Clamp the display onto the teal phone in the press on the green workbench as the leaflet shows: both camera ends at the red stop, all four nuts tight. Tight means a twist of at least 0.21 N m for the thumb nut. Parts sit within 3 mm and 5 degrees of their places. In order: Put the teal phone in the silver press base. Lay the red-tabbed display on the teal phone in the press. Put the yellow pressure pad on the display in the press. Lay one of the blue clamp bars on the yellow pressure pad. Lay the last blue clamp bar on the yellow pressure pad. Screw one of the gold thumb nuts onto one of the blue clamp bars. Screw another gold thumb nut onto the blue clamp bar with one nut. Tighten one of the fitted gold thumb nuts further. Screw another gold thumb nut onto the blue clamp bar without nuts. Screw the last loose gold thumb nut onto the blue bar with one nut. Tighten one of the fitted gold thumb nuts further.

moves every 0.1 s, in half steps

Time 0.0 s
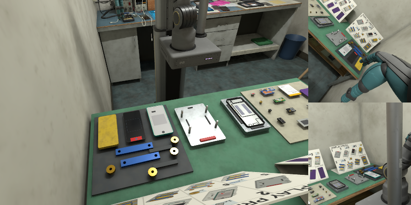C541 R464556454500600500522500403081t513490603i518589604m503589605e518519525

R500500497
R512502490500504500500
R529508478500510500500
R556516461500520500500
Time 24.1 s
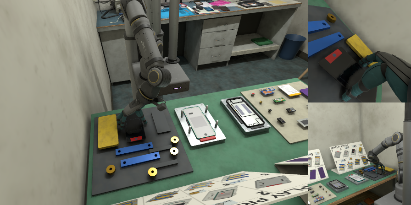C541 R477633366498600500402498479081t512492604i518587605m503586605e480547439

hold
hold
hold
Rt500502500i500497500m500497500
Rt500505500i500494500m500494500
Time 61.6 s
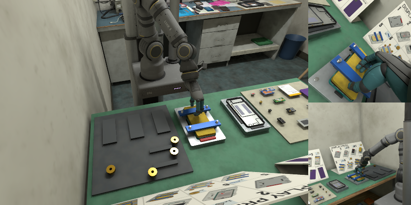C541 R537624378499600500523501403037t512514605i518564605m503565606e488539457

R449454462
R420464439
R399478420
R388492414
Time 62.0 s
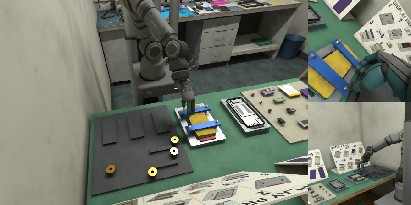C541 R525619369499600500523501403037t512514605i518564605m503565606e478541455

R384498409
R381502409i500501500
R381502409
R381502412
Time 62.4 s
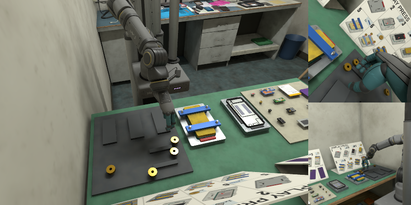C541 R506618354499600501523501403038t512514605i518564605m503565606e466548447

R383502411e434564453
R383502411
R381502409499502498500
R381502409
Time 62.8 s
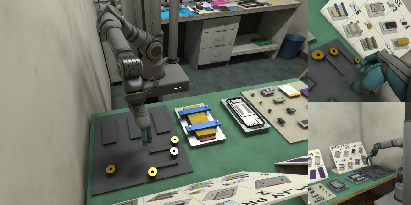C541 R490618341500600501523501403038t512514605i518565605m503565606e457558439

R383502411
R384504412t500499500i500501500m500501500
R391510417498500501500
R405518428
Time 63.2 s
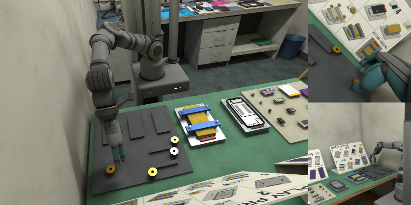C541 R469619326500600501523501403039t512513605i518565605m503565606e454570429

R435534450
R463540471e498544476
R484532487
hold
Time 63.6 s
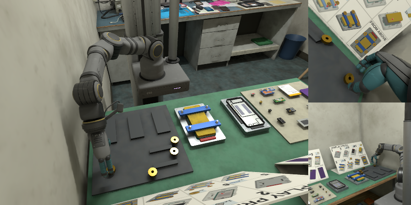C541 R463625321500600500523500403040t512513605i518565605m503565606e454579424

hold
hold
hold
hold
R500510500
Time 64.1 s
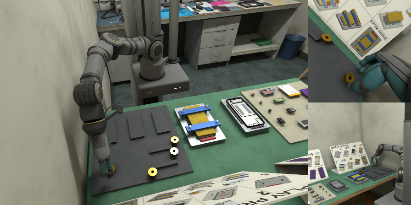C541 R463625321500600500523500403040t512513605i518565605m503565606e454579424

R500520500
R500528500
R502530499
R502528499
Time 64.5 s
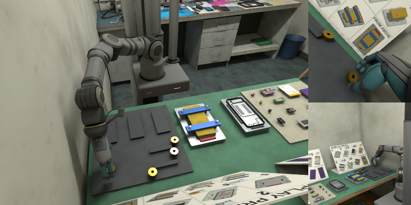C541 R463629321500600500523500403040t512513605i518565605m503565606e453580424

R500526500
R500518500
R500510500
hold
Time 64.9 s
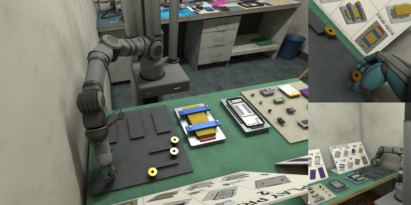C541 R463632321500600500523500403040t512513605i518565605m503565606e453581424

Rt500504500i500497500m500496500
Rt500506500i500495500m500494500
hold
Rt500506500i500495500m500494500
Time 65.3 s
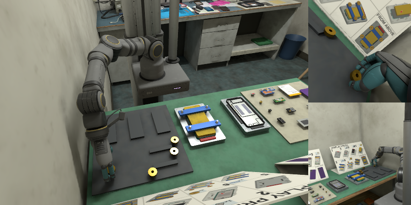C541 R463633320500600500523500403030t512518605i518561605m503560606e453581424

Rt500505500i500495500m500494500
Rt500505500i500495500m500494500
Rt500506500i500495500m500494500
Rt500502499i500499500m500498499
Rt501507498i499496499m500497498
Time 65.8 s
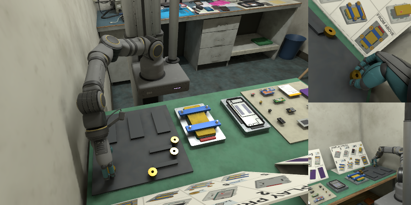C541 R463632320500600500523500403022t512521605i518557606m503555606e453581423

Rt501512496i499493497m501496497
Rt501515496i499491498m501495498
Ri500492498
Rm500494498
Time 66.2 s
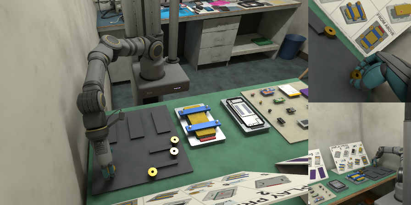C541 R463633320500600500523500403021t512522604i518556605m504555605e453581424

Ri500491497
hold
hold
R500478500
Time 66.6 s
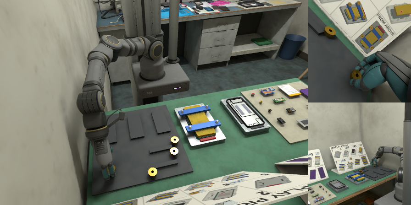C541 R463633320500600500523500403020t512522604i518556605m503555605e453581424

R501456502t502512497i499493499m500496499
R501434502t501510498i499495499
R507426505
R525432521500504500500i499494498
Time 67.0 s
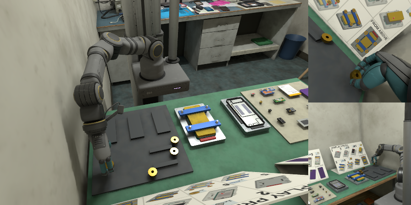C541 R463626321500600500523500403021t512522605i518556605m503555606e454578424

R545444541500506500500
R570462564500510500500e493428560
R590480581500514500500t501512497
R604494593502516499500t501513496i500492498
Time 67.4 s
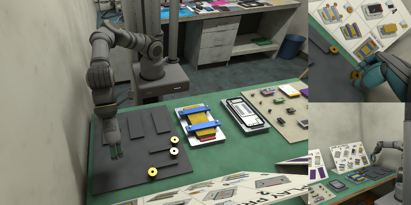C541 R471617327500600499519499402021t512522605i518556605m503555606e454567432

R609500599502516499500t501514496m501495498
R609502602502516499500i500491498
R609502602502516499500e565416568
R609504602502516499500e577424566
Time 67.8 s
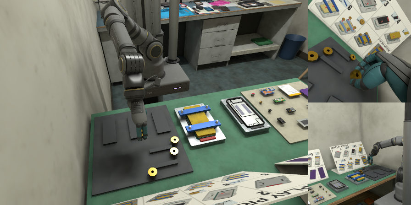C541 R490616344500600499509499400020t512523604i519556605m503555606e462552444

R609504599502516499500e588432564
R609502599503516500500e598438567
R609502599503516500500e605448569
R607504598503516500500e594462568
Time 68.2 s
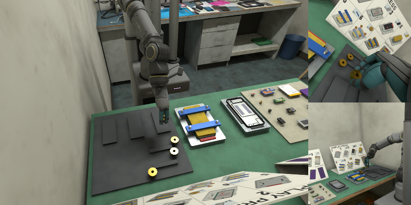C541 R508616360500600499500499400020t512523604i519556605m503555606e477541455

R603506594503516500500e564476554
R584514578503514500500e537488534
R562516558e521494519
R537516534e515496508
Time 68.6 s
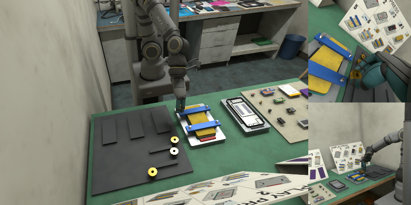C541 R522618374500600500492500400020t512523604i519556605m504555605e486538462

R519514516e513498502
R507510505
hold
hold
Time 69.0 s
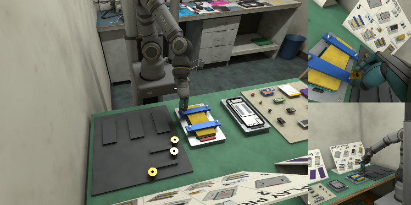C541 R524620376500600500491500400020t512523604i519556605m504555605e487538462

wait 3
R500500500500502500500
R500504500
R500506500
R499510498t503514496
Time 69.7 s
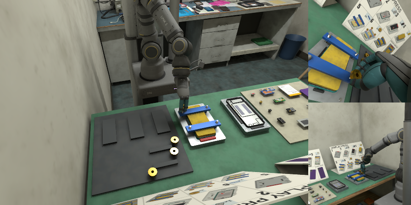C541 R524621376500600500491500400020t512523604i519556605m504555605e488538462

R499510498
R499512498
R499510498
R500508500
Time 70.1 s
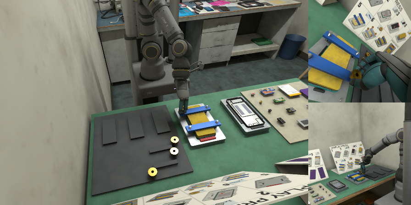C541 R524622376500600500491500400020t513523604i519556605m503554605e490538462

R500504500
R500500500
hold
hold
hold
